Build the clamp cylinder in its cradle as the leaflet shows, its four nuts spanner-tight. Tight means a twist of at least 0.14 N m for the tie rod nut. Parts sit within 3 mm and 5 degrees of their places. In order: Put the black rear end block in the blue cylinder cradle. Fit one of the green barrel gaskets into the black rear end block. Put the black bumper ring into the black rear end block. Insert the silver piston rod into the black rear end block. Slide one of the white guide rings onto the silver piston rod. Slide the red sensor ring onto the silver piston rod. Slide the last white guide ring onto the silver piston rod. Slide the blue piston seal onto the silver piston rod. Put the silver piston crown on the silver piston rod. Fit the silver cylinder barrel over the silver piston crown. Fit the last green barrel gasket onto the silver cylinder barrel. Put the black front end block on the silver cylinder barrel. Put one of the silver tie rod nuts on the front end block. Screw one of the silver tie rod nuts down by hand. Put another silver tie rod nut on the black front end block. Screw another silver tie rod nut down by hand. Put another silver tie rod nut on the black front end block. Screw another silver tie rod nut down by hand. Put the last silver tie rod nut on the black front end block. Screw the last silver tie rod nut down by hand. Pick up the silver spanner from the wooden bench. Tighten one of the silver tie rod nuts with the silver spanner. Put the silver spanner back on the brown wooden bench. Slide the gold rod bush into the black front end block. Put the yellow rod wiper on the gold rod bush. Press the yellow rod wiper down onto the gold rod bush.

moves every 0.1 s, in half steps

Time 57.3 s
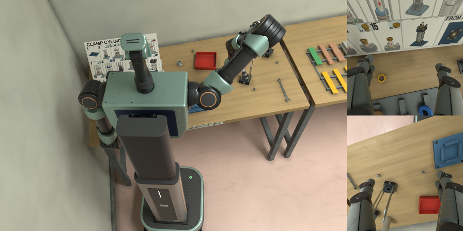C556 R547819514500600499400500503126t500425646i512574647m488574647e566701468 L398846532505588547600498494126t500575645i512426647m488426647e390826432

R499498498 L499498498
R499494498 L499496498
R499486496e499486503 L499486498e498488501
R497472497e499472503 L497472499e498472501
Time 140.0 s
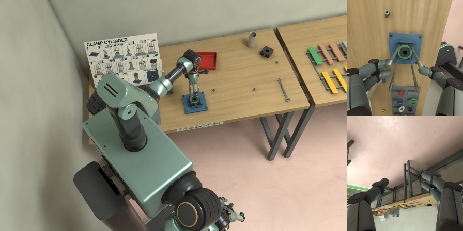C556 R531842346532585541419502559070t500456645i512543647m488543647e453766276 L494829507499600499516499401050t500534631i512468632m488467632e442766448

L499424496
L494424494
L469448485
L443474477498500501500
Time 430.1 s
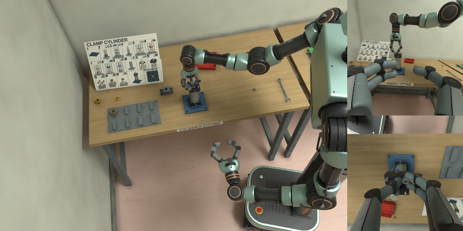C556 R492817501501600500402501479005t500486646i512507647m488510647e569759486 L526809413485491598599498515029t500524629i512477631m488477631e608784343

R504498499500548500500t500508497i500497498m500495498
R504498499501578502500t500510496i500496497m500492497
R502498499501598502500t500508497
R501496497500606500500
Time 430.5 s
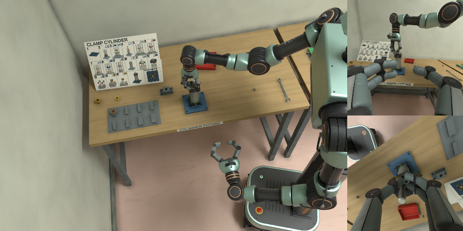C556 R491817500500600500404500527002t500489645i512507646m488509647e569759486 L526809413485491598599498515029t500524629i512477631m488477631e608784343

R502496499500590500500i500496498m500492497
R502496499500566500500t500507497
R504496499500538500500t500504498i500498499m500496498
R504496499500516500500t500501500i500501500m500501500
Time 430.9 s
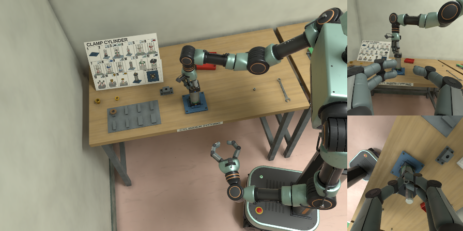C556 R490817500501600500429500571003t500489645i512507646m488509647e569759486 L526809413485491598599498515029t500524629i512477631m488477631e608784343

Rt500498500i500502500m500502500
Rt500497500i500503500m500503500
Rt500496500i500504500m500503500
Rm500503500
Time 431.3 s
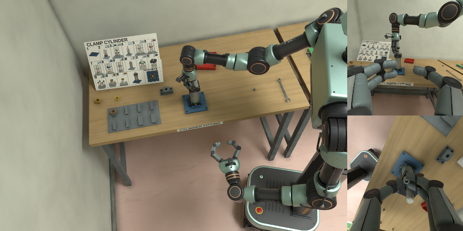C556 R490816500500600500430500571009t500485645i512510646m488512647e569759486 L526809413485491598599498515029t500524629i512477631m488477631e608784343

Rt500499500i500503500
hold
R503498501500492500500
R503498501500476500500
R503496501500452500500i500502500m500501500
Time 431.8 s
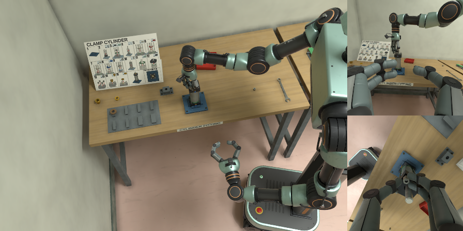C556 R491816500501600500427500568012t500485645i512512646m488514647e569758486 L526809413485491598599498515029t500524629i512477631m488477631e608784343

R504496501500422500500
R504498501498404501500t500499500
R503500503498396501500
R503498503501408502500
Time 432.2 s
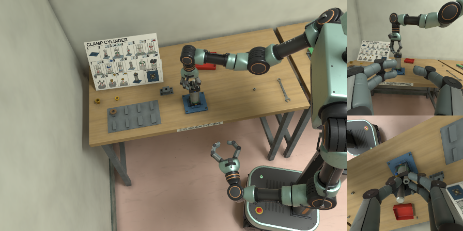C556 R492816500500600500400501507014t500484645i512514646m488515647e569759486 L526809413485491598599498515029t500524629i512477631m488477631e608784343

R504498501501434502500
R504498501500462500500
R503498501500484500500
hold
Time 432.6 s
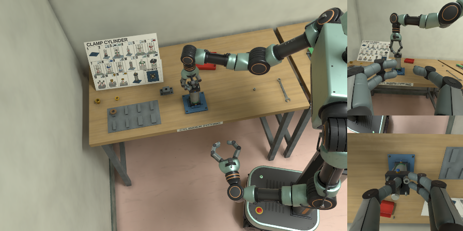C556 R492816501500600500403500475014t500484645i512514646m488515647e570759486 L526809413485491598599498515029t500524629i512477631m488477631e608784343

hold
Rt500505500i500496500m500494499
hold
hold
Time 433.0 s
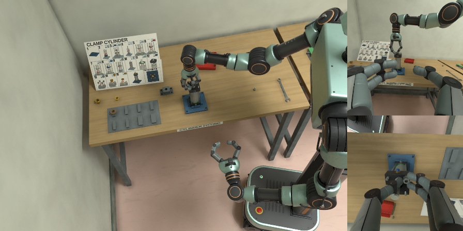C556 R492817501500600500403500474008t500487645i512512646m488511647e570760486 L526809413485491598599498515029t500524629i512477631m488477631e608784343

Rt500505500i500496500m500495500
Rt500499500i500496500m500501500
Ri500496500m500501500
R502498499500508500500t500499499i500495500
R504498499500524500500i500495500
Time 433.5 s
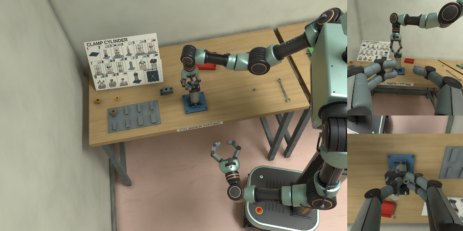C556 R492816501500600500402500479006t500487645i512508647m488511647e570759486 L526809413485491598599498515029t500524629i512477631m488477631e608784343

R504498499500550500500t500503499i500498499m500497499
R504498499500578500500t500506498i500497498m500495498
R502498499500598500500i500499498
R502498499500604500500i500498498
